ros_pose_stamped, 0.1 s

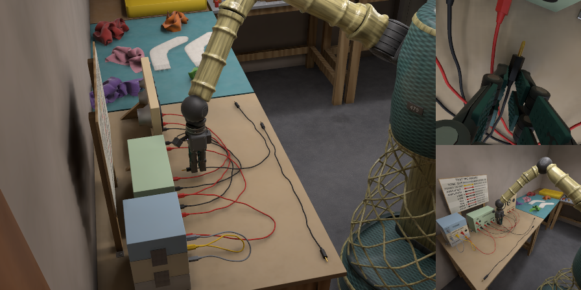R 778 -414 52, 1 0 -100, -39 -92 0, 13. Base. Camera 1555 804 1193, -47 -66 -59, -80 60 -3
pose: {position: {x: 0.7777, y: -0.4143, z: 0.0525}, orientation: {x: 0.980, y: -0.198, z: 0.005, w: 0.001}}
gripper: {position: 0.0128}
base: {forward: 0.0000, left: 0.0000, turn_left: 0.000}

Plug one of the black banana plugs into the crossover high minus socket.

pose: {position: {x: 0.7938, y: -0.4287, z: 0.0483}, orientation: {x: 0.977, y: -0.214, z: 0.009, w: 0.004}}
gripper: {position: 0.0001}
